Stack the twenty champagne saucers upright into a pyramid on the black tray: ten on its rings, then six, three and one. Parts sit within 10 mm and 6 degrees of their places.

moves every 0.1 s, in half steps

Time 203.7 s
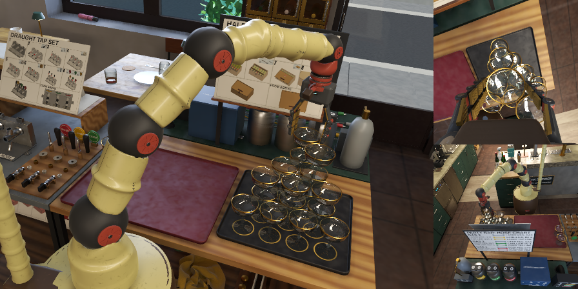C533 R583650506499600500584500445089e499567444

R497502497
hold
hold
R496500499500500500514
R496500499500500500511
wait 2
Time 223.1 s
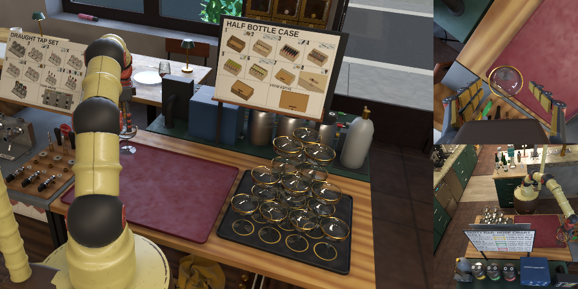C533 R418701591500600499541499409110e432593494

hold
hold
hold
hold
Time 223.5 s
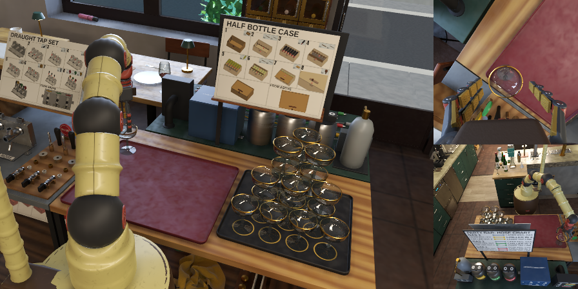C533 R419701591500600499541499409110e432593494

R506496497
hold
hold
hold
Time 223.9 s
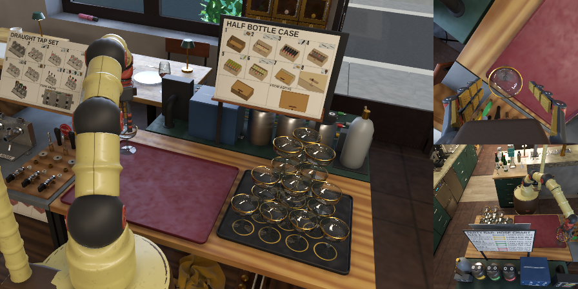C533 R419701591500600499541499409110e432593493

R500512497
R500526497501498499490
R501528496
R501518496500500500479
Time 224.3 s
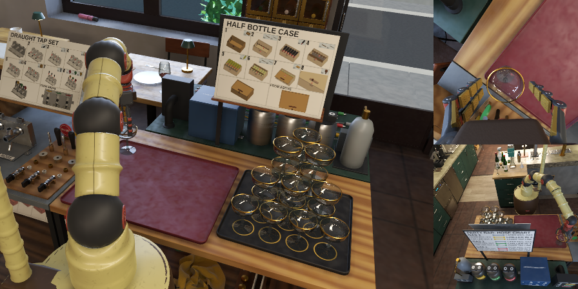C533 R419705591500600499542499409110e431595494

R501508496
R503502497
hold
R503498497500500500480
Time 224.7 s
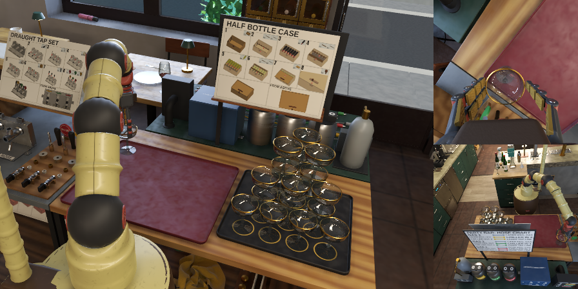C533 R419707591500600499542499409092e432596495

hold
hold
hold
hold
hold
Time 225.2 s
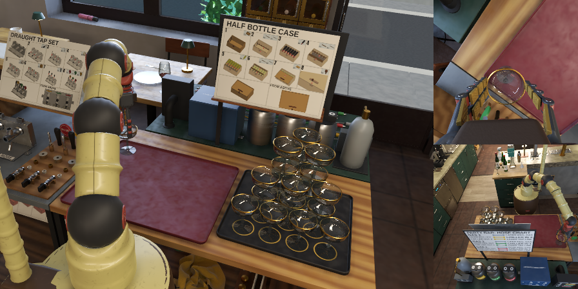C533 R419707591500600499542499409088e432596495

R514478488
R529460478
R549440469
R562432460
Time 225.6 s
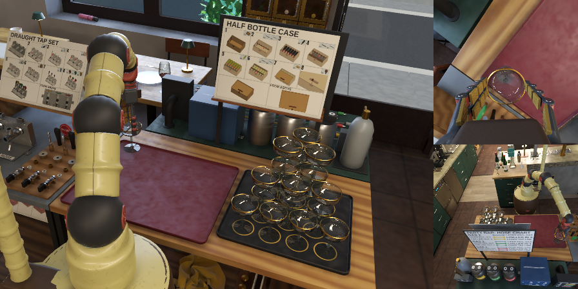C533 R426699587500600499542499409088e435589491

R571430454500500500500
R576432451
R580434449
R585434448
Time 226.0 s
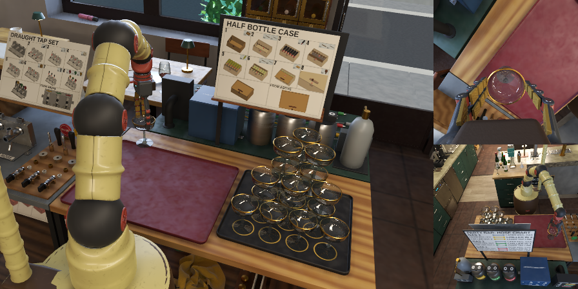C533 R440687578500600500542500409088e442577480

R586436446
R586436446
R586436446
R586438446
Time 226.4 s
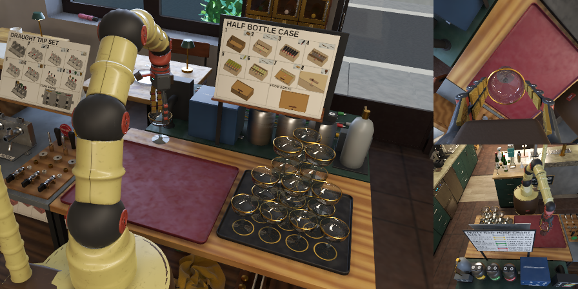C533 R460673566500600500542500409088e450567469

R587438445
R587438445
R587436445
R586438446
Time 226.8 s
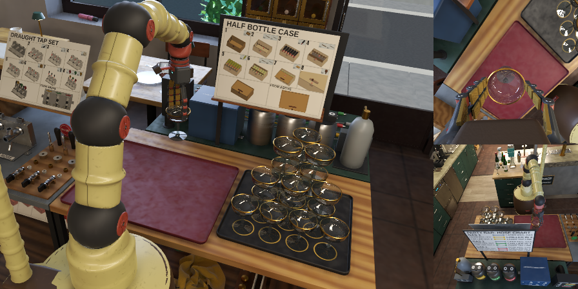C533 R479661555500600500542500409088e455561458

R586436446
R587438445
R587438445
R586438446
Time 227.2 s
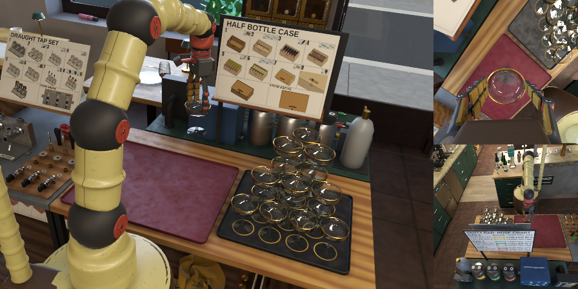C533 R497649544499600500542500409088e460556449

R586438446
R586438446
R586438446
R586436446
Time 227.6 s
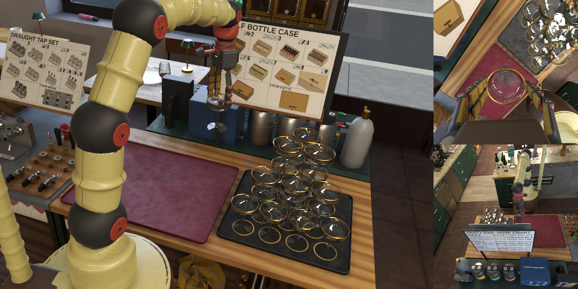C533 R515637534499600500542500409088e464553442

R585438445
R585440445
R587440445
R587444445
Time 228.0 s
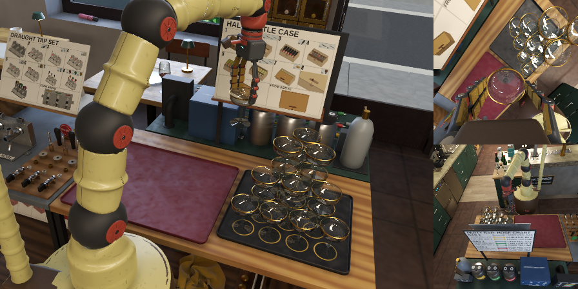C533 R533625522499600500542500409088e470552439

R586448443
R587454442
R590460439
R589470438
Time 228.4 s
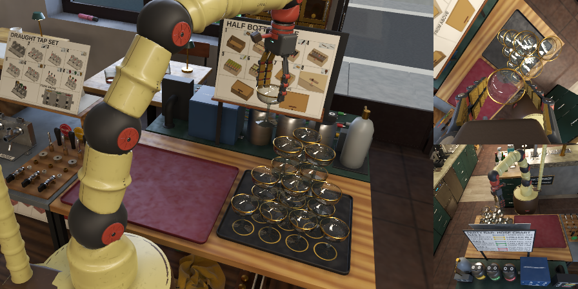C533 R553616510499600500542500409088e477553437

R587482436
R586492438
R579502439
R572508444
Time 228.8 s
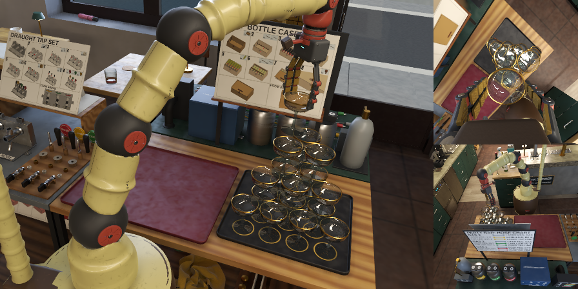C533 R569616499499600500542500409088e487556436

R557510454
R539506468
R518502484
hold
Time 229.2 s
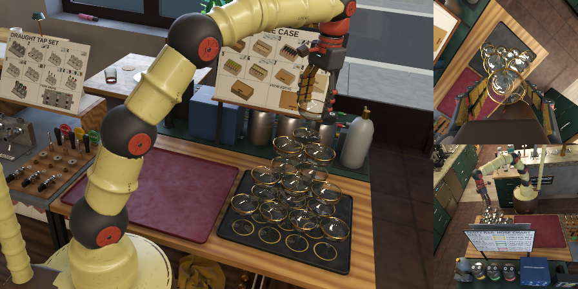C533 R579618492499600500542500409088e492558435

R496494499
hold
hold
hold
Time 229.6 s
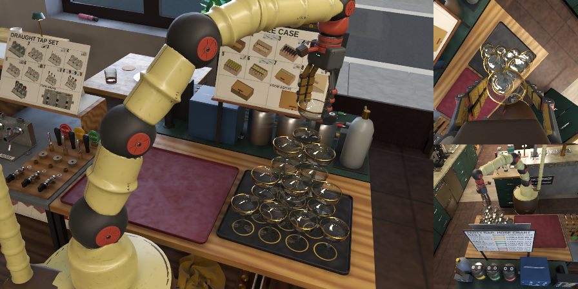C533 R579618492500600500542500409088e492558435

R496496496
hold
R494494497
hold
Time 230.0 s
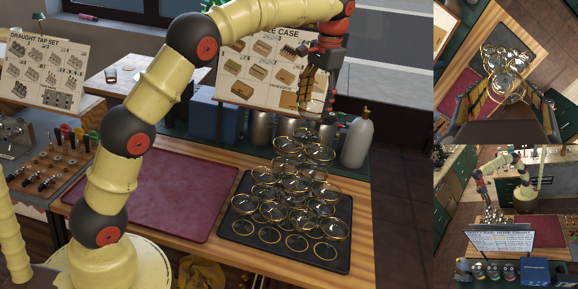C533 R579618492500600500542500409088e491558435

hold
hold
R497506500
R497518500
R497520500
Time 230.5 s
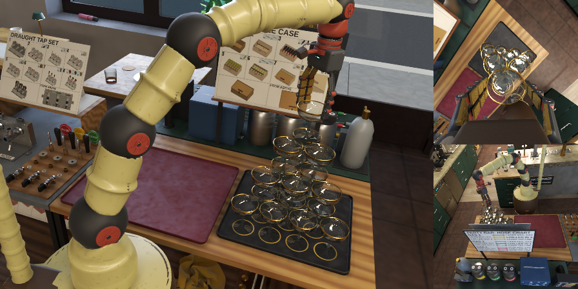C533 R579620493499600500542500409088e491558435

R497514500
R496506499
R496502499
hold
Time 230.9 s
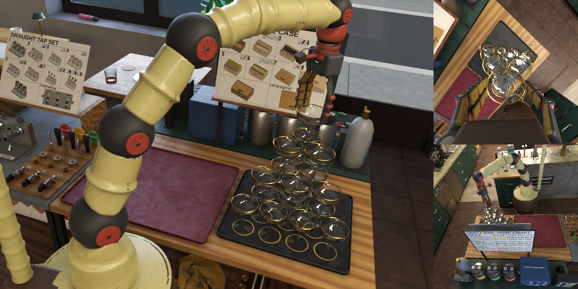C533 R579622493500600500542500409088e491558435

R497500497
hold
hold
R497496497
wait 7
R497496497500500500514
R497496497500500500512
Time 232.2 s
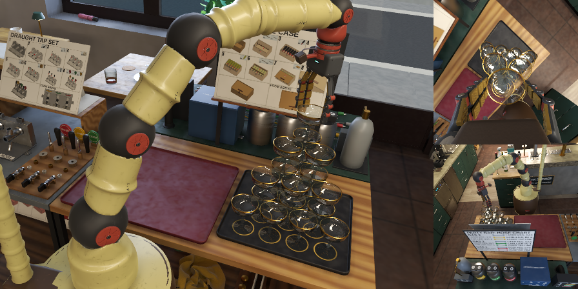C533 R579622493499600500542500409088e492558435

hold
hold
R496496499
hold
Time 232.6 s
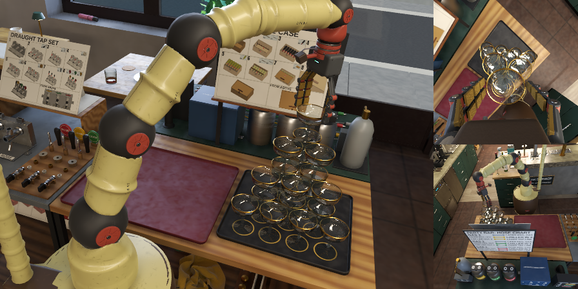C533 R579622493499600500542500409100e492558435

hold
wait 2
R497494497
R497476497
R496454496
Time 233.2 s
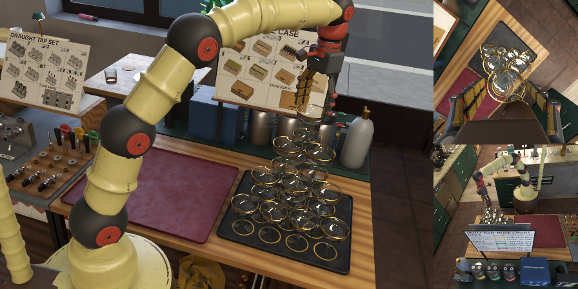C533 R579620493499600500542500409100e492559435

R490436493
R480428487500500500532
R461430474
R445442462
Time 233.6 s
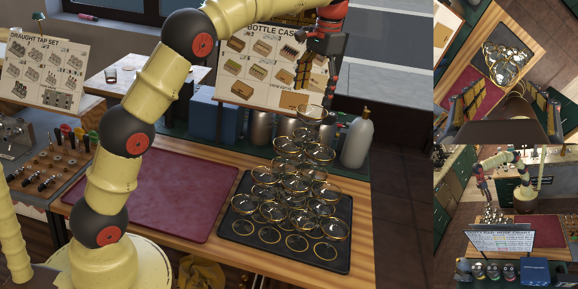C533 R574606490500600500542500409100e489556433

R429456450
R420470445
R418484445
R423492447
